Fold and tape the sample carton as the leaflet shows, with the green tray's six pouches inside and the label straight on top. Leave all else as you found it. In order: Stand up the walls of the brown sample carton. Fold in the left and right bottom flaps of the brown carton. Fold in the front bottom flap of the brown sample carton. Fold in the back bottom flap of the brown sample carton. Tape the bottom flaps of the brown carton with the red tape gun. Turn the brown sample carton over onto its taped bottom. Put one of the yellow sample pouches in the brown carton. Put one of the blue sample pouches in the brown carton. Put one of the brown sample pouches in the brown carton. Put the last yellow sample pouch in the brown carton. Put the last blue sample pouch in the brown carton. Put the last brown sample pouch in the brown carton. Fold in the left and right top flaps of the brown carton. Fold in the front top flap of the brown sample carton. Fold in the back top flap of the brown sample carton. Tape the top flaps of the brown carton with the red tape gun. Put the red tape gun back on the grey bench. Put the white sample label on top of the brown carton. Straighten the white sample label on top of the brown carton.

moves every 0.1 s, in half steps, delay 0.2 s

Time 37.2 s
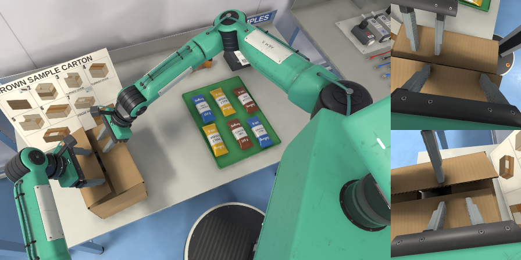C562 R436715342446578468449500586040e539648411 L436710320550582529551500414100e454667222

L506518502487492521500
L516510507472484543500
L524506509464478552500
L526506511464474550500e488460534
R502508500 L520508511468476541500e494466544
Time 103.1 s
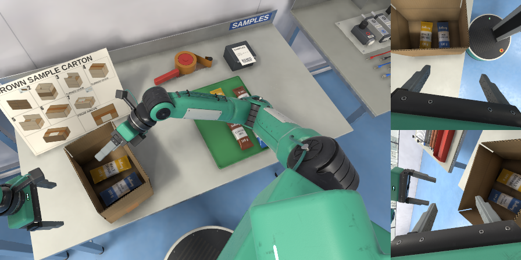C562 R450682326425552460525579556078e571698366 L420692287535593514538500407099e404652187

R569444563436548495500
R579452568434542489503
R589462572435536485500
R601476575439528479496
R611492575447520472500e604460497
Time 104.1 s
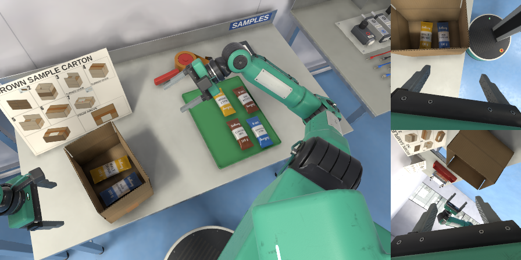C562 R498671362422549462562565456077e619688361 L420692287535593514538500407099e404652187

R618582541514480457500
R614586537522476459500
R611592533528472461500
R603596529532470465500
R593596524534470467500
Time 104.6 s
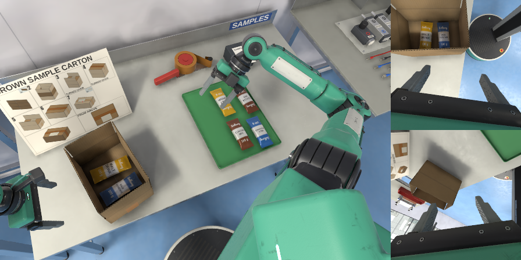C562 R532695376456580460590538477077e637675357 L420692287535593514538500407099e404652187

R583594522535468472500
R575590521537462476500
R569586521537460480500
R563580519535462482500
R559574517531466483500
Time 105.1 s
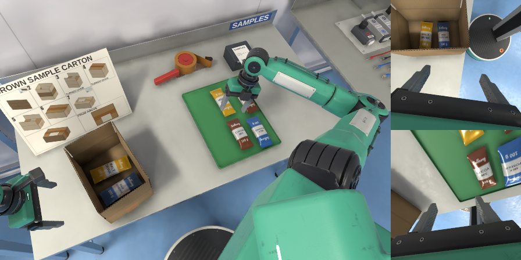C562 R552718383484596478597519512077e643671353 L420692287535593514538499407099e404652187

R551568512529468483500
R536550506521476487500
R516522501510488494500
hold
hold
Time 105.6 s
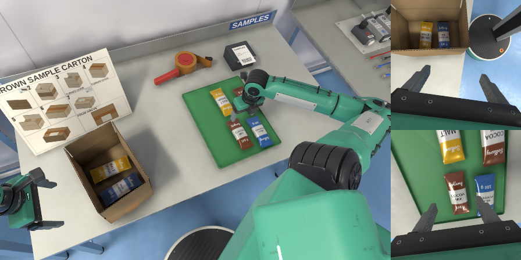C562 R565736387500600500591500541077e649668348 L420692287535593514538499407099e404652187

R502496498
hold
hold
R502534498
R502570498
R502582500e486520505
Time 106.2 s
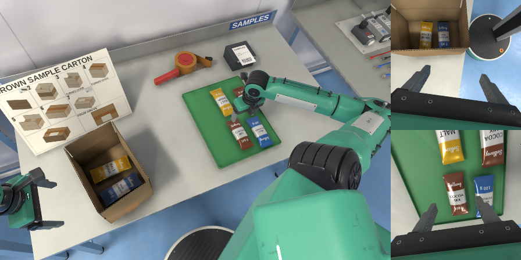C562 R565736387500600500591500541077e649668348 L420692287535593514538499407099e404652187

R502578500
R500570498
R498560496
R498544496
R500526498
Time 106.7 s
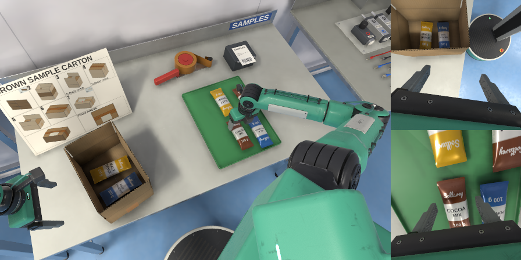C562 R565758387500600500591500541077e645676347 L420692288535593514538499407099e404652187

R500512498
hold
hold
R502496498500500500471
hold
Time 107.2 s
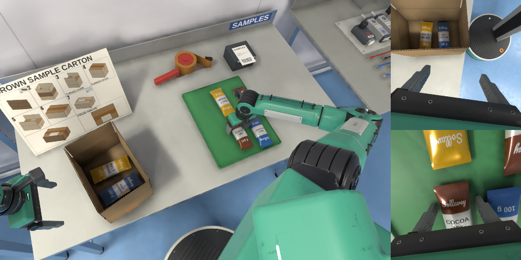C562 R565764387500600500591500541077e644679347 L420692287535593514538500407099e404652187

R500498498
hold
hold
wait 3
R502486498
R502468498
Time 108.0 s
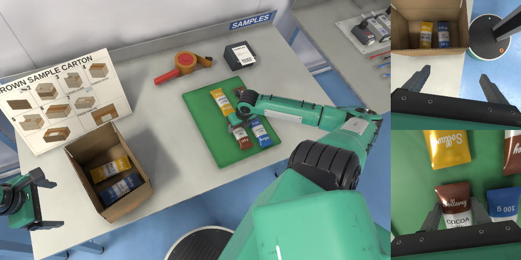C562 R565764387500600500591500541057e644678347 L420692287535593514538499407099e404652187

R502444498
R496428496500498500500
R465432484496494502500
R429442471492488504500
R412446464492480504500
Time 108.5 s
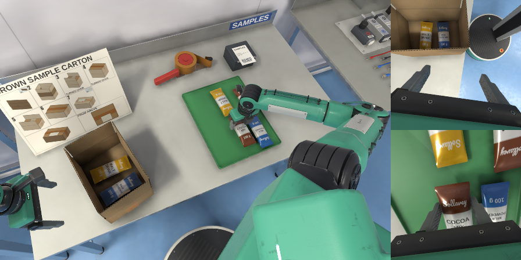C562 R565753387500600500591500542057e646673348 L420692287535593514538499407099e404652187

R408446460492474506500
R408444460492470508500
R408442460494466508500
R404442462496462508500
R398442461496458508500
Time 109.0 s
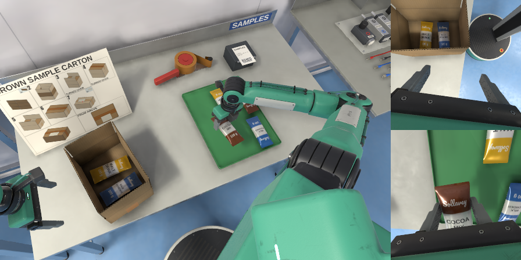C562 R540737377496600492579508561057e631676362 L420692288535593513538499407099e404652187

R394440459496454508500
R392438457496452510500
R392442459497450512500e382524531
R390444459499446512500e380496543
R390442457502444510500e378478546
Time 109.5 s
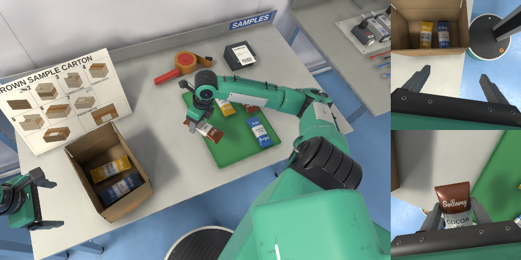C562 R514723367494599487550515585057e609686368 L420692287535593513538499407099e404652187

R390440455501444512500e376474538
R388442455501444512500e374466530
R388444453503444512500e371464520
R388446449506446510500e369458512
R388452445506450508500e368458500
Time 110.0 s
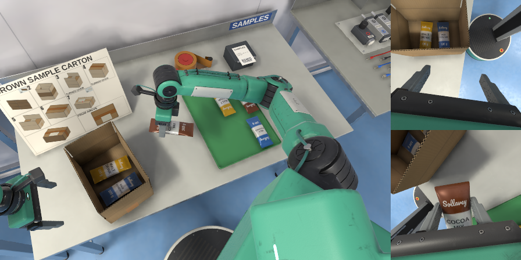C562 R480706354492598483493516598057e569678379 L420692287535593514538499407099e404652187

R384460447506462506500e368450492
R380468450506474504500e367456478
R380480456506482500500
R388498461508488498500
R406524464512488497500
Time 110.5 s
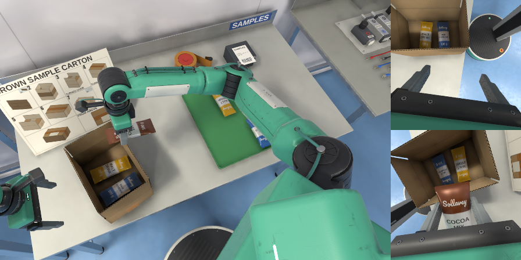C562 R452697342493599485458510590057e540668378 L420693287535593514538499407099e404652187

R427550469516486497500
R457566480516486497500
R480578493514488497500
R496590502508494498500
R502598502
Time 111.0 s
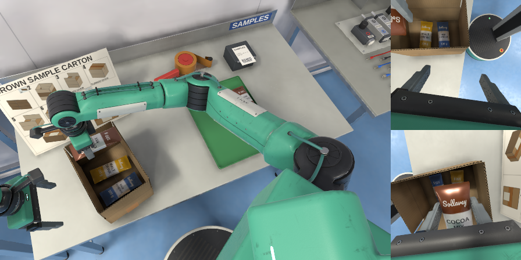C562 R428705333499600497446502584057e516666365 L420693287535593514538500407099e404652187

R502602500
R500602498
R502602498
R506598500
R506588500
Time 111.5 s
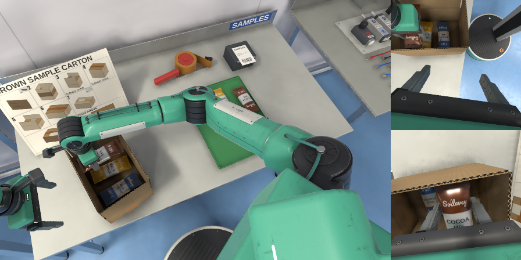C562 R427732333500600500443500582057e516676359 L420692287535593514538500407099e404652187

R504570500
R504550500
R504534502
R504516502
R502502500
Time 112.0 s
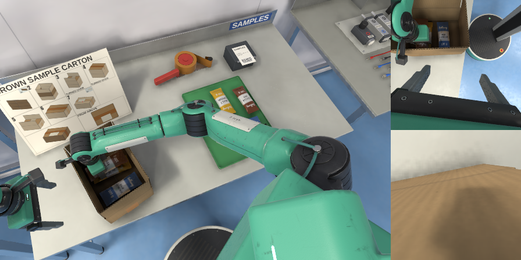C562 R427754333500600500443500582057e517685353 L420692287535593514538500407099e404652187

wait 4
R504500500
hold
hold
R504500500500500500514
R504500500500500500512
hold
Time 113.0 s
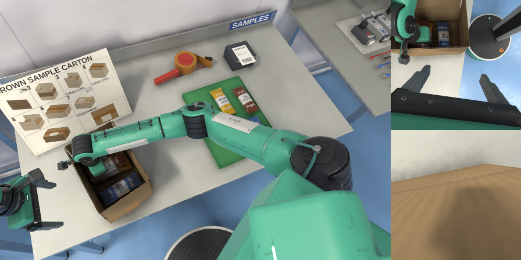C562 R427757333500600500443500582068e517686352 L420692287535593514538500407099e404652187

hold
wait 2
R504492502
R504480504
R502456504
R498430504
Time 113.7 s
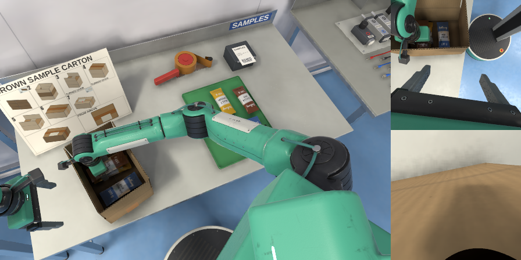C562 R427756333500600500444500583069e518686352 L420692287535593514538500407099e404652187

R500402502500500500505
R508376496
R510370494500500500508
R506380496e487450521
R506408496488510499500
